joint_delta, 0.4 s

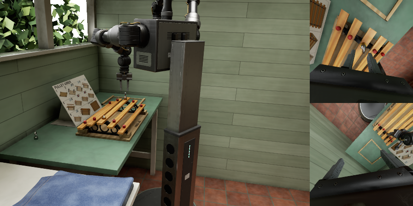R joints -22 146 38 117 -63 45 159, 428 -318 562, 0 0 -100, 0 100 0, 110. L joints 87 -7 -112 84 -68 -1 -38, 466 -34 181, 1 -1 -100, -63 -77 0, 36. Torso joints 936. Base. Camera -946 1123 642, 66 -69 -30, -72 -69 3

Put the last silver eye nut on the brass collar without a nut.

R501500500500500500500500 L520665498693498448514506 B500500500
